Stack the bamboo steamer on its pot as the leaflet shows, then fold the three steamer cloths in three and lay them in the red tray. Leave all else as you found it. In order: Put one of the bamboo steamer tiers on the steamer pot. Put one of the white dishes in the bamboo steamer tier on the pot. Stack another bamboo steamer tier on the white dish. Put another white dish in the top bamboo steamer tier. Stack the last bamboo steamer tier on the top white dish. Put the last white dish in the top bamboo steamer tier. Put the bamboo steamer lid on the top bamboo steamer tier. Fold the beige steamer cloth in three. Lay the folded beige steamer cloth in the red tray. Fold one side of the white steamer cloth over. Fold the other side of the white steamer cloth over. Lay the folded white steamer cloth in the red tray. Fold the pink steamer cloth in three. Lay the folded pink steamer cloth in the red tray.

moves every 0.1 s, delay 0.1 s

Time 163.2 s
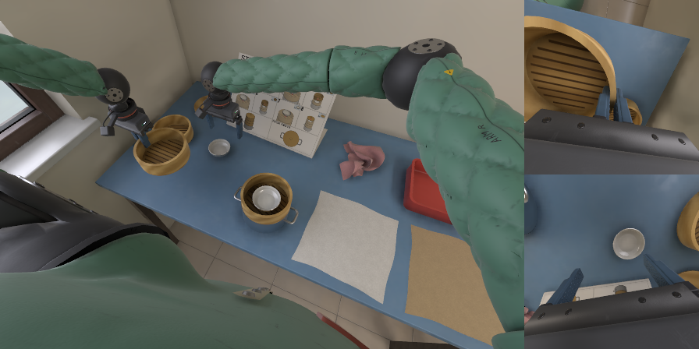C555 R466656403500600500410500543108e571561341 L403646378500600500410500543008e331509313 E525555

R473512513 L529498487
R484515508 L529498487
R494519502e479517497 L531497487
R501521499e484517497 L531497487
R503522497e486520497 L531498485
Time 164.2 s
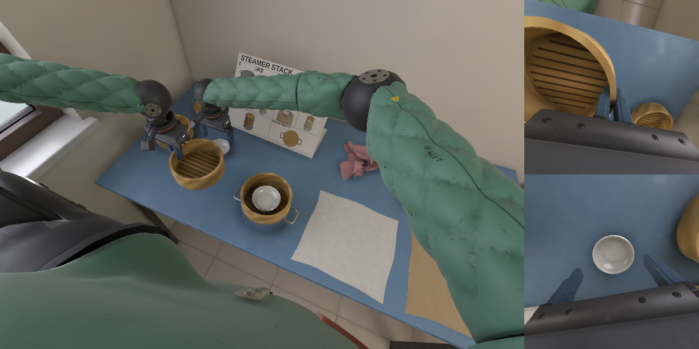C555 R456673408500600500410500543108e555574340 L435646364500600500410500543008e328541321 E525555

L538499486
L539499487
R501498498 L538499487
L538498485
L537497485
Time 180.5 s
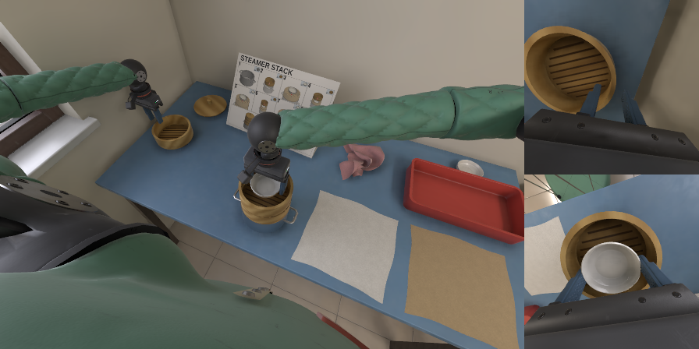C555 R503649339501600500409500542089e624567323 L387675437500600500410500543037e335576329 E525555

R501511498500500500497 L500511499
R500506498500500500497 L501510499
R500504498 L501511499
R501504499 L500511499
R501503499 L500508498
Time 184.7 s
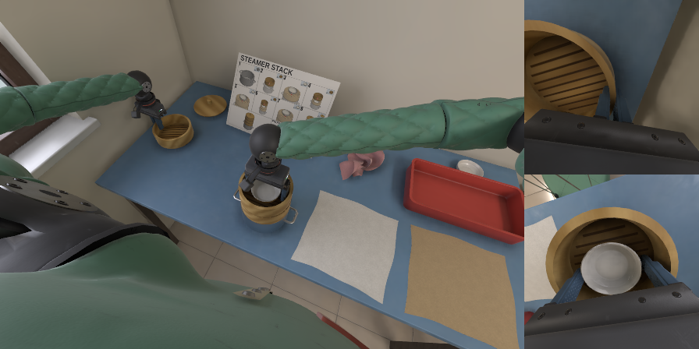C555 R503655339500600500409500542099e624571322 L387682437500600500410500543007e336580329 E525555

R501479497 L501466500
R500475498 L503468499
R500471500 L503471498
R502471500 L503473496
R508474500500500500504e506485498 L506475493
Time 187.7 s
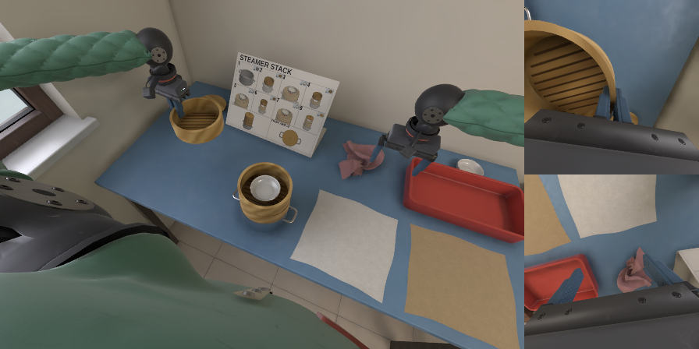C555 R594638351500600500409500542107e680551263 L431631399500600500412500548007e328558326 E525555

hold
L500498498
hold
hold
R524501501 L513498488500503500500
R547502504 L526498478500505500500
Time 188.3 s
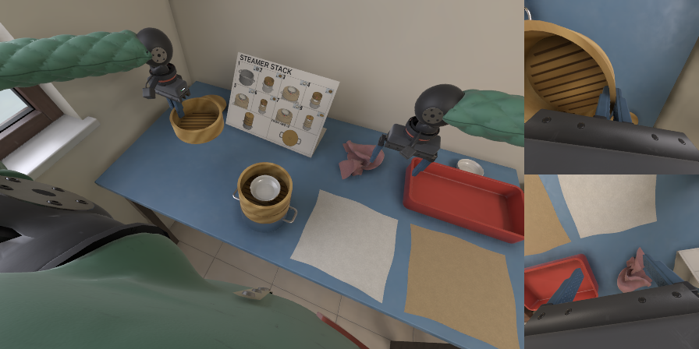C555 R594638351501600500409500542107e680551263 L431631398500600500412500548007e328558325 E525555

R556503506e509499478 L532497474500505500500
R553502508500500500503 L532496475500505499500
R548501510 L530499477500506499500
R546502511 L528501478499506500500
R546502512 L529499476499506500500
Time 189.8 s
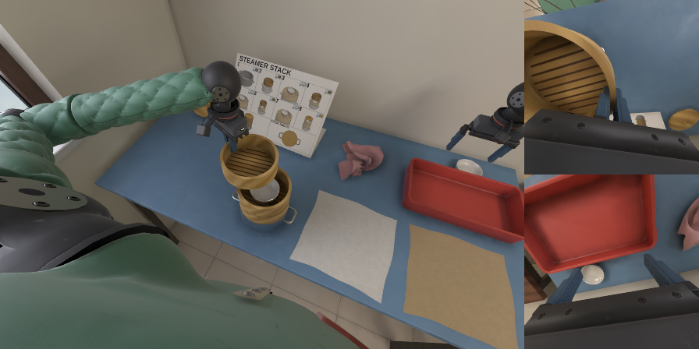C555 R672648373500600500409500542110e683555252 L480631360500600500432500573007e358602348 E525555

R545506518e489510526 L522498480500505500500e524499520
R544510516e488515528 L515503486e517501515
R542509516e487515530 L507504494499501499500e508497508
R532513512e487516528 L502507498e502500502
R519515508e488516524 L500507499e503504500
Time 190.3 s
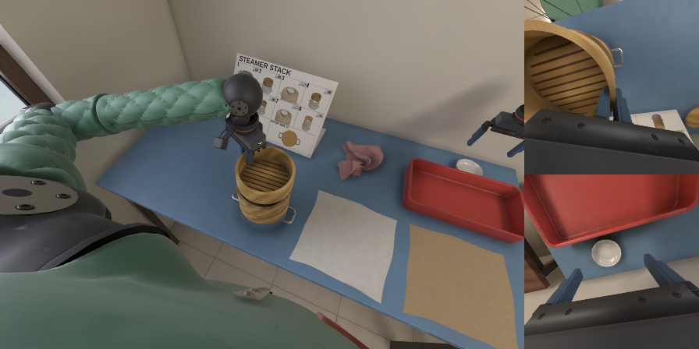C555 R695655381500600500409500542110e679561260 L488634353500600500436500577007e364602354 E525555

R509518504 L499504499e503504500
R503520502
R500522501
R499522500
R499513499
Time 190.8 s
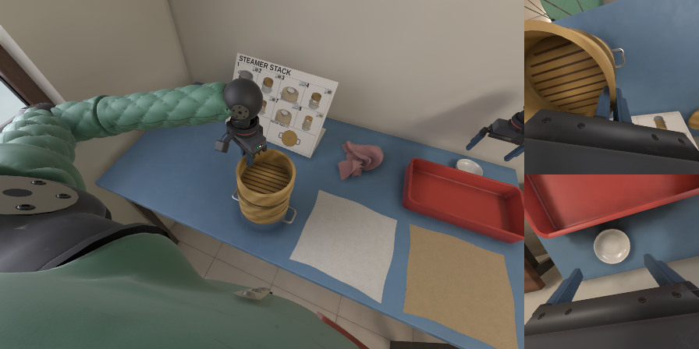C555 R700666384500600500409500542110e676567266 L488636353500600500436500577007e364603354 E525555

hold
hold
hold
hold
hold
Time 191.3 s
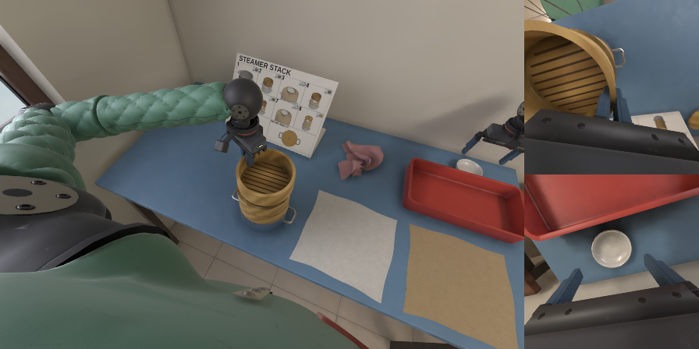C555 R700669384500600500409500542110e675569266 L488636353500600500436501577007e364603353 E525555

R498498500 L498499500
L498500500
hold
hold
hold
L499500498
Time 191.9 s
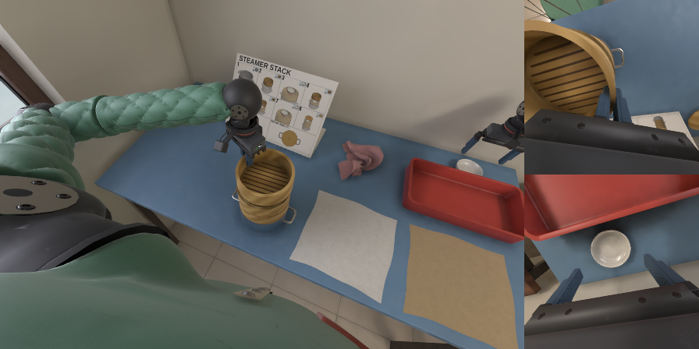C555 R700669384500600500409500542110e675569267 L488637354500600500436501577007e363602353 E525555

L499501497
L498502497
L498502497500500500500
L498501498
hold
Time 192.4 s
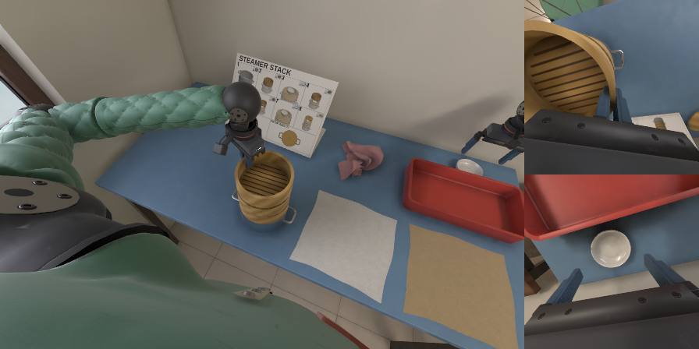C555 R700669384500600500409500542110e675569267 L487638353500600500436500577007e363603352 E525555

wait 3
L500499498
hold
L499499499
L499500500
L500502499
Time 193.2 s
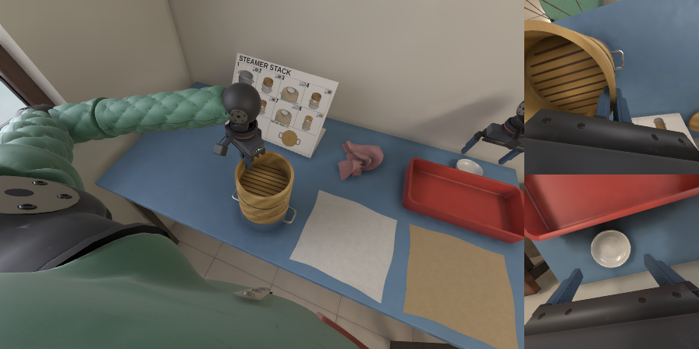C555 R700669384500600500409500542110e675569267 L487638353500600500436500577007e363603352 E525555

L500503499
L499503499
L499503499
L499503499
hold
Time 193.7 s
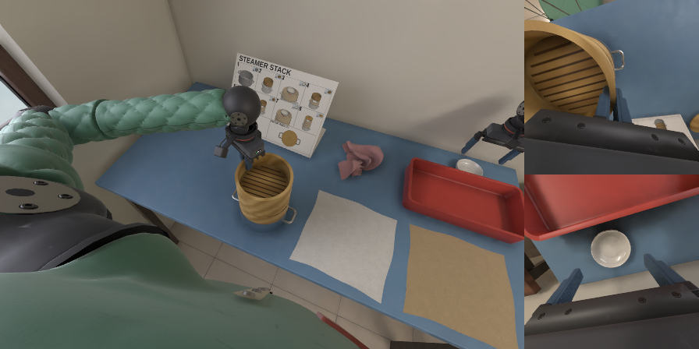C555 R700669384500600500409500542110e675569267 L487641353500600500436500577007e362603352 E525555

hold
L499500499500500500526
hold
hold
hold
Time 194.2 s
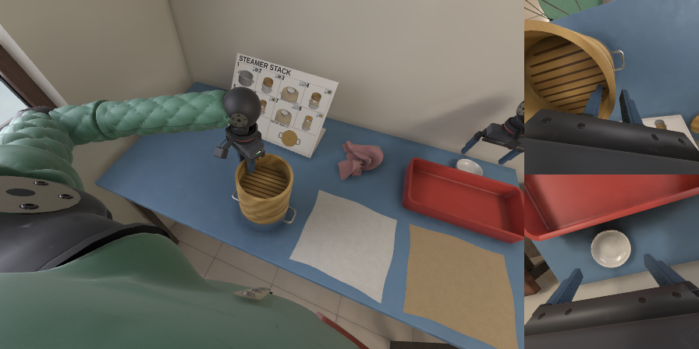C555 R700669384500600500409500542110e675569267 L487641353500600500436500577033e362603352 E525555

hold
hold
R499502498 L500485498
R498506498 L500471498
R499508498 L499468501
R499508498 L495471505501500500503
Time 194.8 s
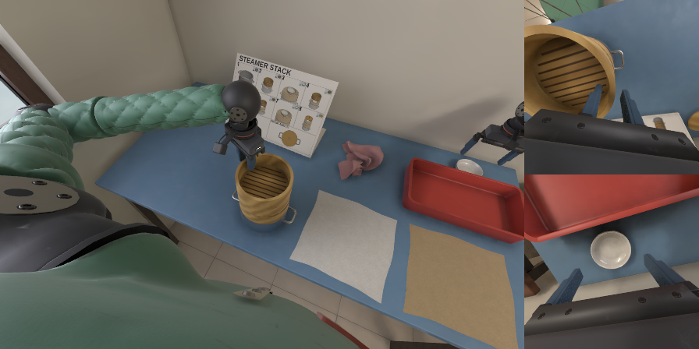C555 R700671384500600500409500542110e675570267 L487635353500600500436500577033e363602353 E525555

R498507498 L484482514500498500500
R498507498 L473491524500495500505
R498508497e492508512 L466497530500494500500
R498509497 L465499534500494500507
R499509498 L465501534500493500500
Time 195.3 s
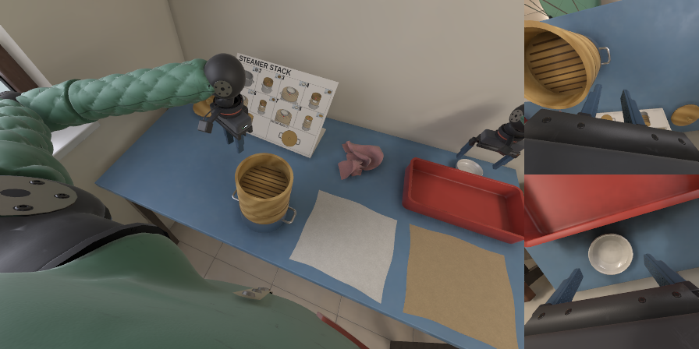C555 R699676383500600500409500542110e674572267 L477627362500600500432500573038e353591349 E525555

R500509498 L467502533500493500503
R500509498 L468501534501494500500
R500509498 L467500535501494500500
R500509498 L465500536500494500500
R500509498 L463500538500494500504
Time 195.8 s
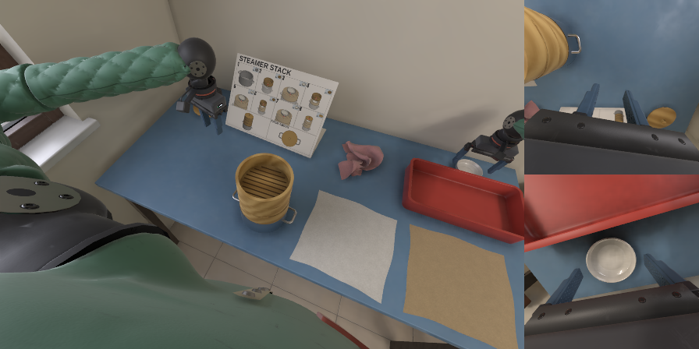C555 R699682383501600500409500542110e673576268 L459629382500600500423500564043e340577339 E525555

R500509498 L464500536501494500500
R500508499 L464500534501494500500
R500508499 L463500533501493501500
R500507498 L465499531500493501505
R501505497 L466499532500494500500
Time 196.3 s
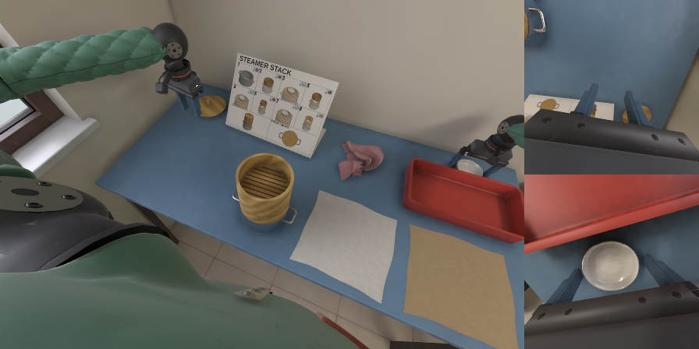C555 R700687383501600500409501542110e672579270 L439630402500600500416500555047e333566332 E525555

L469501533501494500500
L475504535501494500500
L483507534501494500500
L489510535500496501500
R500499499 L494512537500498501505e521529523
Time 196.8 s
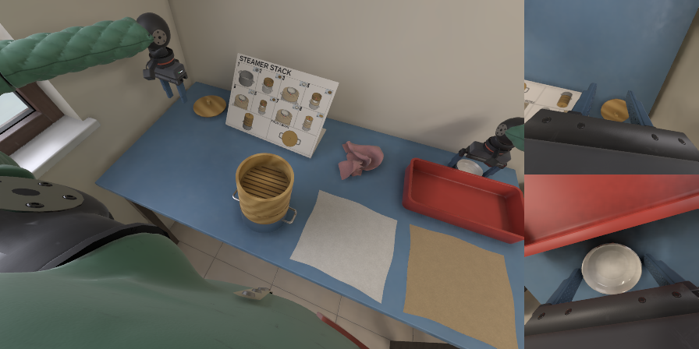C555 R700689382501600500409501542110e672580270 L424632421501600500410501545052e333566332 E525555

L499513538
L502514539
L508515538501500500497
L513516538
L515518538
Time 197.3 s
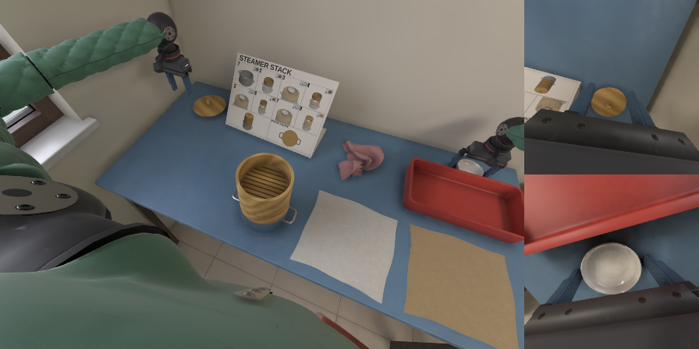C555 R700689382501600500409501542110e672580269 L423640443501600499410501543057e344579343 E525555

L515520538
L514520539
L514519540
L514518539
L514517536
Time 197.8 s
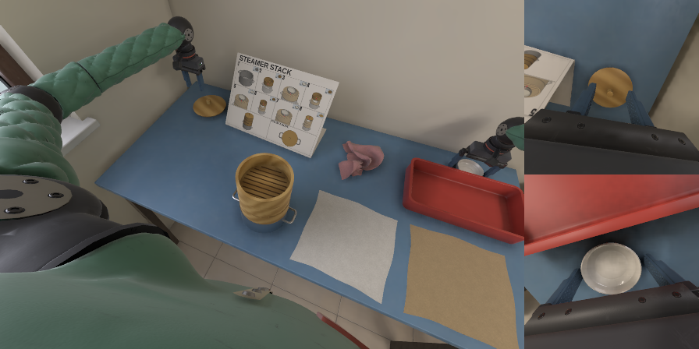C555 R700689382501600500409501542110e672580269 L430652465501600499410501543054e362593356 E525555

L510519525
L506522515e530510515
L502522506
L501520501
L500513498
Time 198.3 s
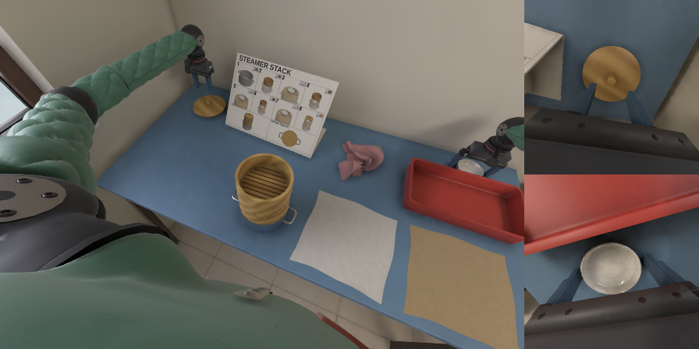C555 R699689382501600500409501542110e672579268 L433664477501600499410501543054e376599363 E525555

hold
hold
hold
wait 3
L501497498
hold
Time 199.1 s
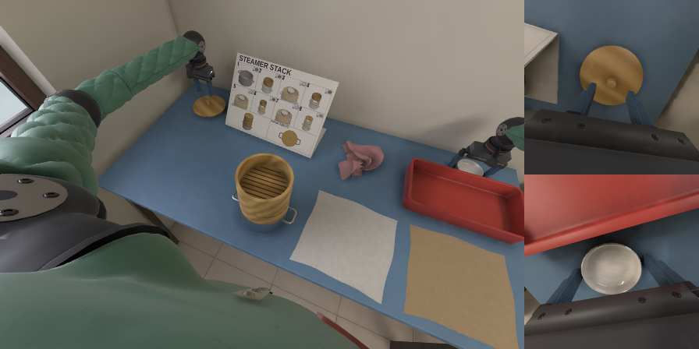C555 R699689382501600500409501542110e672580268 L433668477500600500410500543054e376600363 E525555

hold
hold
R500499499500500500497
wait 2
R501498498501500500497
hold
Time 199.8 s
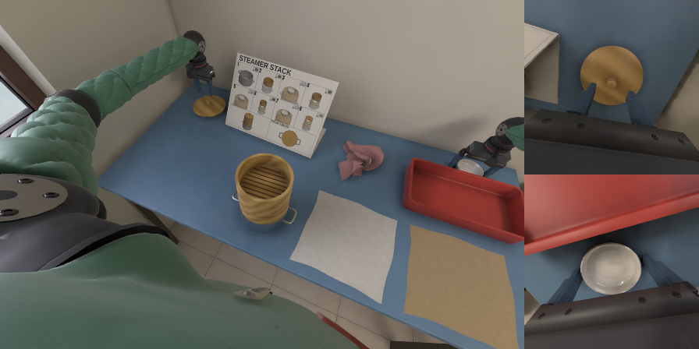C555 R699689382501600500409501542107e672580269 L433668477500600500410500543054e376600363 E525555

R500498498500500500497
hold
R500499499500500500497
hold
R500499498500500500497
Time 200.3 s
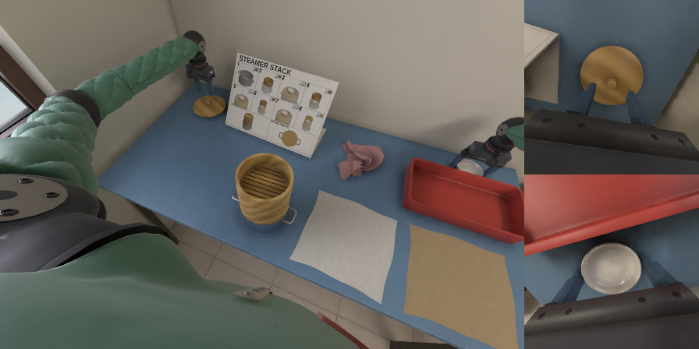C555 R699689382501600500409500542098e672580268 L433668477500600500410500543054e376600363 E525555

hold
R500498498500500500497
R500498499
R500499499500500500497
hold
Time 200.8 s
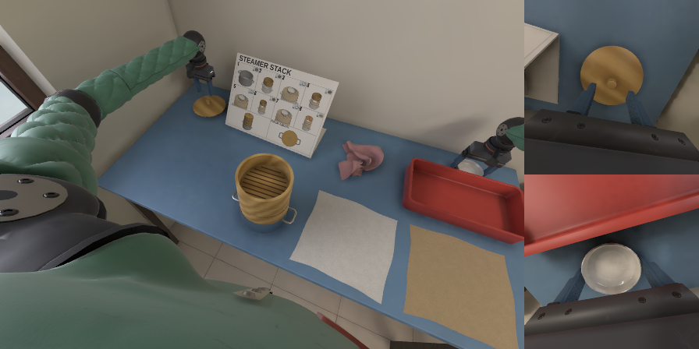C555 R699689382501600500409501542092e672580268 L433668477500600500410500543054e376600363 E525555

R500499498500500500497
hold
R501499499500500500497
R501499499500500500497
R500499499501500500497
R500499498501500500497
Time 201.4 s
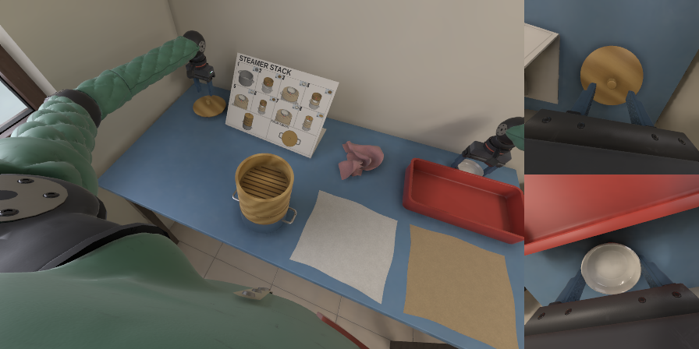C555 R699689382501600500409500542088e672580269 L433668477500600500410500543054e377600363 E525555

R500499498500500500497e492504514
R500499498500500500497
R500499499500501500497
R500499499500500501497
R500499499500500501497
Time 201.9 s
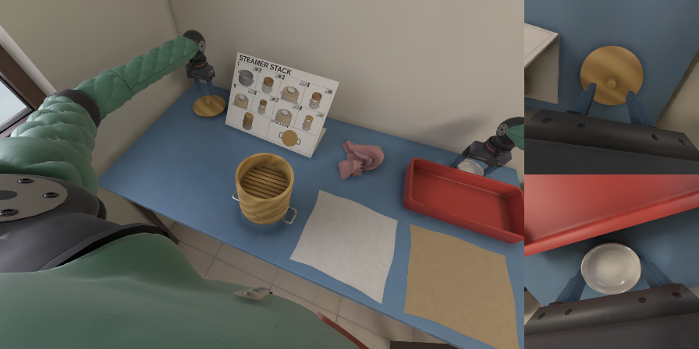C555 R699688382501600500410501543088e672578269 L433667477500600500410500543054e377600363 E525555

R500499498500500500497
R500491498500500500497
R500478498500500500497
R500468499501500500497
R499465499501500500497
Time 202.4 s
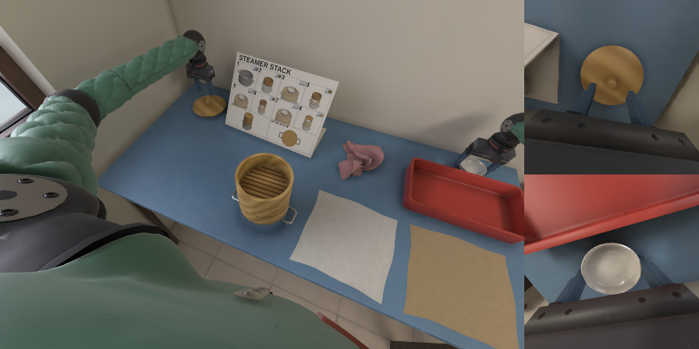C555 R699683382500600500410500543088e673576267 L433667477500600500410500543054e376600363 E525555

R498465498500500500497e500488505
R499465497500500500497e500486505
R497467496500500500497 L500498499
R494469496500500501497
R489472495500500501497
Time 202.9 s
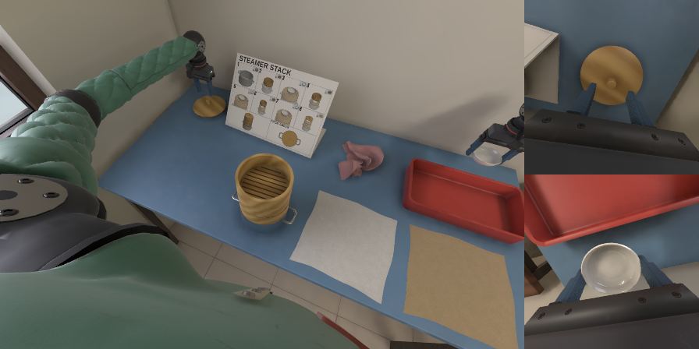C555 R698665381501600501410500543088e677567262 L433668477500600500410500543054e376600363 E525555

R483472493500500500497
R474475491500500500497e502490498
R465479488499500500497e501490499
R458482486499500500497e501491499
R457483485500500501497
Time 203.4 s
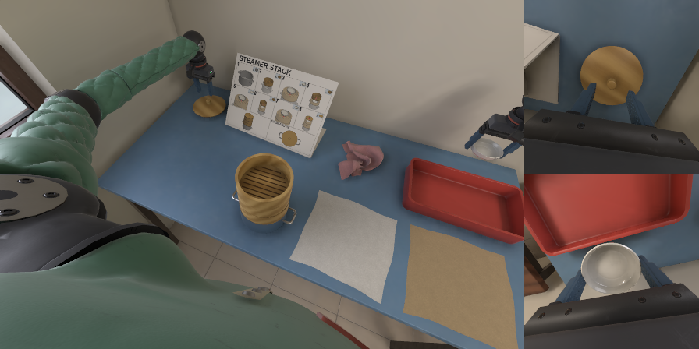C555 R684653377501600500410501543088e681560255 L433668477500600500410500543054e376601363 E525555

R456486485500500501497
R457484487
R458484486500500501497
R458485485500500501497e499495504
R455485484e498494507
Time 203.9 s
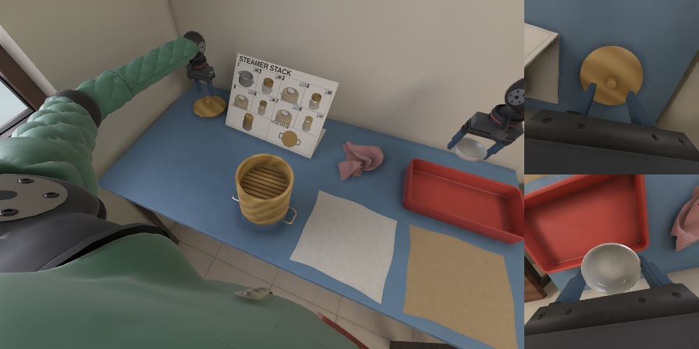C555 R658644369500600501410500543088e684554248 L433668478500600500410500543054e377601363 E525555

R455483485500500500497e498494507
R455483486500500500497e497497509
R456484485499500501497e497498511
R457484484499500501497e497494509
R457484484500500500497
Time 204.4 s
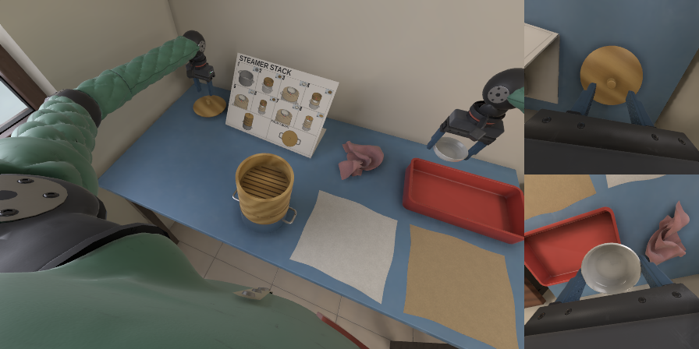C555 R634636361501600500410500543088e684549248 L434668478500600500410501543054e377600363 E525555

R455483484500500500497
R457485485500500501497
R466489488500500501497
R485495493
hold
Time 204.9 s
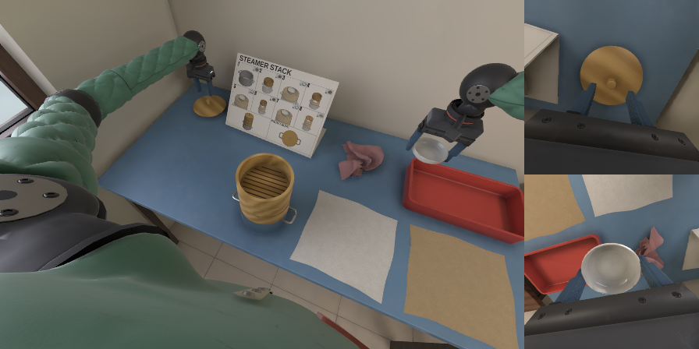C555 R615629355501600501410500543088e683547251 L434668478500600500410501543054e377600364 E525555

hold
hold
hold
R480493494e495496514
R461488489
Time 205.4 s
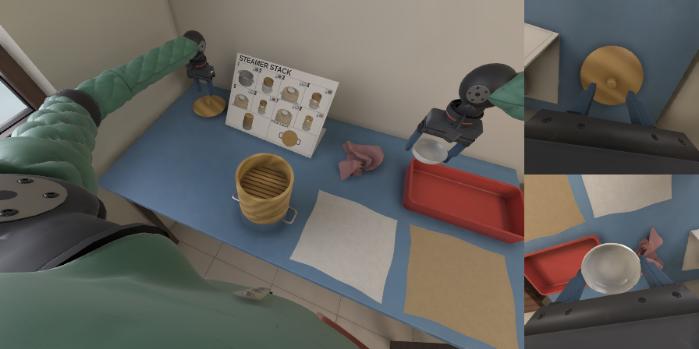C555 R611629354500600500410500543088e682546252 L433668478500600500410500543054e377600364 E525555

R454488488
R455491489500499500497
R458493491500499500497
R459495492e487499529
R458497493e485498532
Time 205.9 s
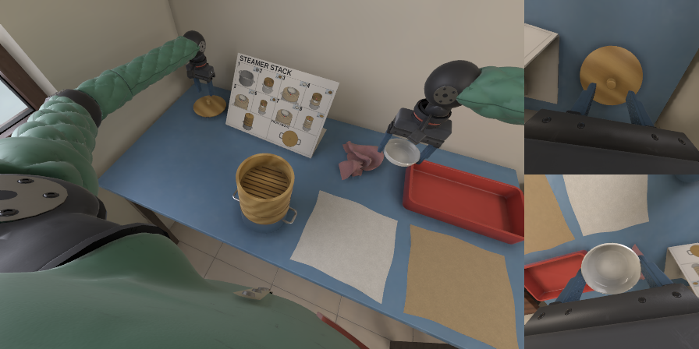C555 R590625350501600501409501542088e679545261 L434668478500600500410501543054e377600364 E525555

R455497493500500501497e481501535
R455497494500500501497
R455500494499500500497
R455496496500500500500
R457499494500500500497
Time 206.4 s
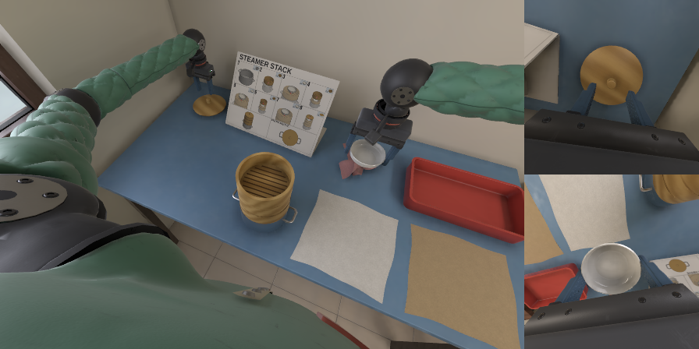C555 R565623347501600500409501542088e670543278 L434666478500600500410500543054e377600363 E525555

R458499493e476504534
R457499492e473502535
R457499491e472503534
R457500490500500501497e471507532
R457499493500500501497e471508531
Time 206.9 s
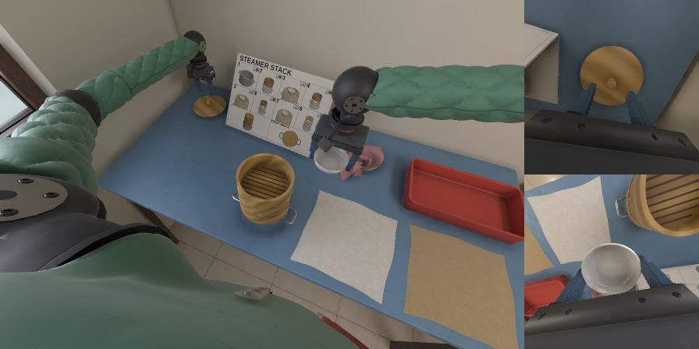C555 R539624343501600500410501543088e654545299 L434667477500600500410500543054e377600363 E525555

R458500495500500501497e469506531
R458500495
R457501493501500500500
R457501492
R457499492
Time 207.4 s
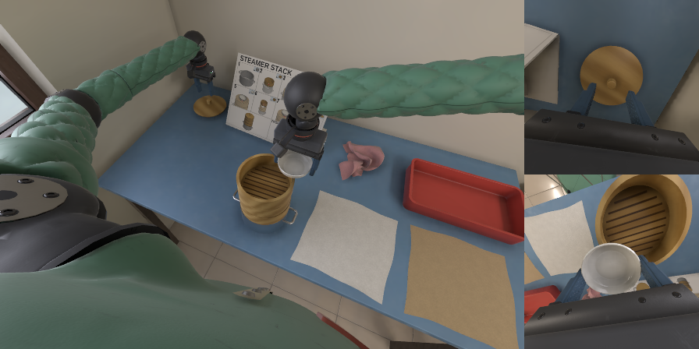C555 R518626341501600500410500543088e640547312 L434668477500600500410500543054e378600363 E525555

R459500493
R464501494e467507521
R480505496e480507512
R494509497e493508505
R501507498
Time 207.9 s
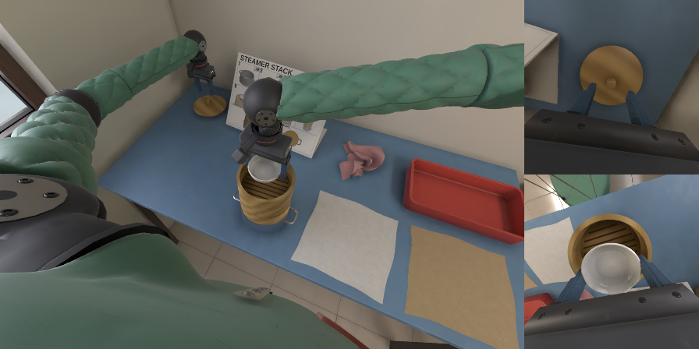C555 R501628339501600500410500543088e624549323 L435668477500600500410501543054e379600363 E525555

hold
hold
hold
R500504498 L500504500
R502510498 L501510501
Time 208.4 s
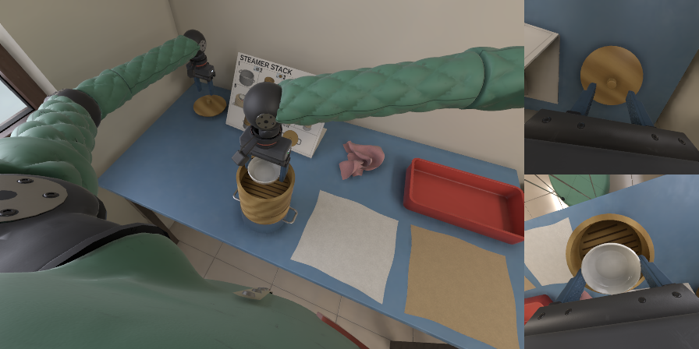C555 R501630339500600500410500543088e624550324 L435668477500600500410500543054e378600363 E525555

R503513498 L503512501
R502513499 L503512501
R501513499 L502511501
R501513498 L501511501
R501512498 L500510500
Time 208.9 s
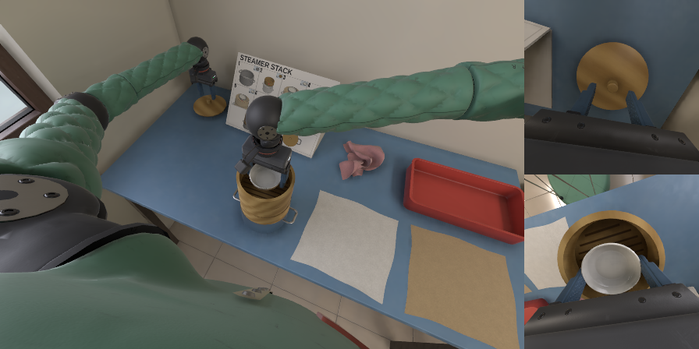C555 R502637339500600500410500543088e624555324 L435675479500600500410501543054e381603364 E525555

R500510498 L500509498
R500507498 L500508498
R501504498 L500507499
R501503499 L501507500
R500503499 L501506500
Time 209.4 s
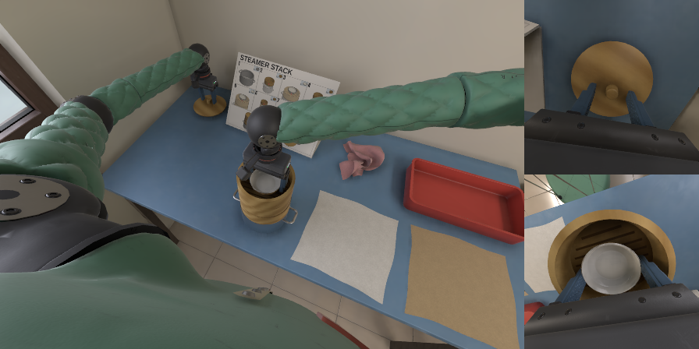C555 R502642338500600500410500543088e624558323 L435681479500600500410501543054e383605364 E525555

L500503499
hold
L500498499
R500501498500500500497
R500501498500500500511
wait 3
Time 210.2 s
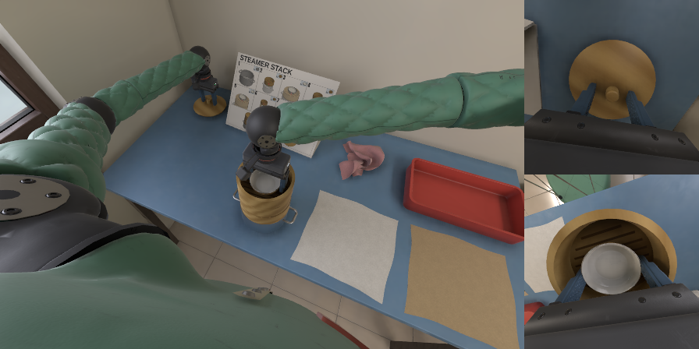C555 R502642339501600500410501543088e623559324 L435683479500600500410500543054e384606364 E525555

hold
hold
hold
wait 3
R502499498
hold
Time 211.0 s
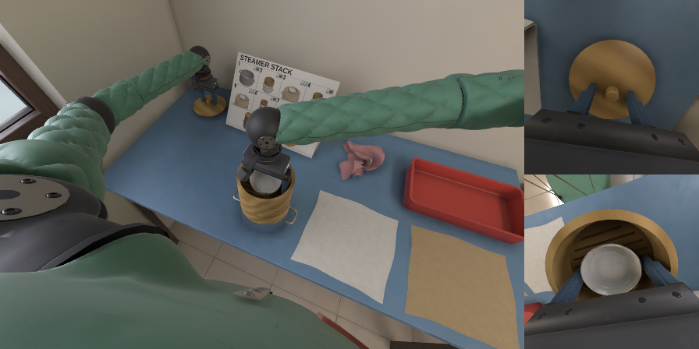C555 R502643338501600500410500543099e623559324 L436683479500600500410500543054e384606364 E525555

hold
hold
L500498499500500501494
hold
hold
